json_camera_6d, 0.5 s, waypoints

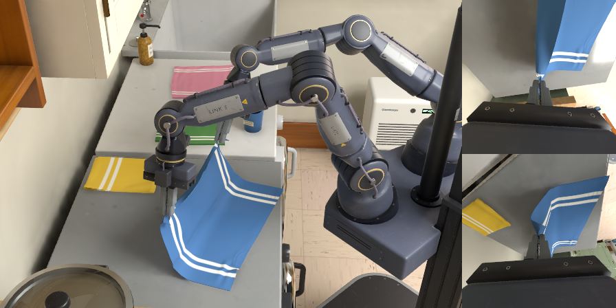R -29 -44 1669, -30 94 18, 89 34 -32, 2. L -146 129 1435, -8 92 38, 93 21 -31, 3. Camera 1117, -1 -80 -60
{"right": {"position": [-0.029, -0.044, 1.669], "rotation": [0.360, -0.061, 0.931, 0.885, 0.338, -0.320], "gripper": 0.002}, "left": {"position": [-0.146, 0.129, 1.435], "rotation": [0.361, -0.328, 0.873, 0.929, 0.212, -0.305], "gripper": 0.003}}

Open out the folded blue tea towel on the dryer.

{"right": {"position": [-0.108, 0.003, 1.741], "rotation": [0.361, 0.031, 0.932, 0.826, 0.453, -0.335], "gripper": 0.005}, "left": {"position": [-0.225, 0.175, 1.508], "rotation": [0.352, -0.334, 0.874, 0.932, 0.212, -0.295], "gripper": 0.005}}
